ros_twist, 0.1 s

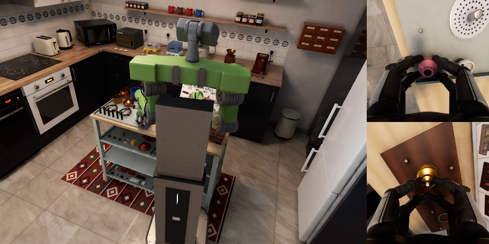R 469 -5 61, 1 0 -100, 85 -53 0, 17, tips 18 -16 145, 18 16 145, -18 5 141, -18 -4 141. L 438 407 30, 0 0 -100, 94 -35 0, 16, tips 19 16 146, 18 -17 146, -18 -17 146, -18 17 146. Base. Camera -989 -100 1109, 81 10 -58, 17 -98 6

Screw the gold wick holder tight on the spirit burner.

right_twist: {linear: {x: -0.013, y: 0.001, z: -0.003}, angular: {x: -0.02, y: 0.00, z: -0.95}}
right_gripper: {position: 0.002}
right_thumb: {thumb_x: 0.000, thumb_y: 0.000, thumb_z: 0.000}
right_index: {index_x: 0.000, index_y: 0.000, index_z: 0.000}
right_middle: {middle_x: 0.000, middle_y: 0.000, middle_z: 0.000}
right_ring: {ring_x: 0.000, ring_y: 0.000, ring_z: 0.000}
left_twist: {linear: {x: 0.000, y: 0.000, z: 0.000}, angular: {x: 0.00, y: 0.00, z: 0.00}}
left_gripper: {position: 0.002}
left_thumb: {thumb_x: 0.000, thumb_y: 0.000, thumb_z: 0.000}
left_index: {index_x: 0.000, index_y: 0.000, index_z: 0.000}
left_middle: {middle_x: 0.000, middle_y: 0.000, middle_z: 0.000}
left_ring: {ring_x: 0.000, ring_y: 0.000, ring_z: 0.000}
cmd_vel: {linear: {x: 0.000, y: 0.000}, angular: {z: 0.00}}
